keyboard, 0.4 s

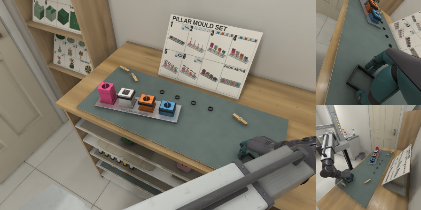R 304 679 347, -2 100 1, -57 -2 82, 53, tips 15 14 122, 24 84 123, 6 80 123, -8 32 78, -18 32 70. Base. Camera 710, -2 74 67, 100 3 0

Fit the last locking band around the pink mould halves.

> f4 x18 thumb 1 2 -1 index 0 1 0 middle 0 -4 -1 ring 0 -1 -2 little 1 -1 -3
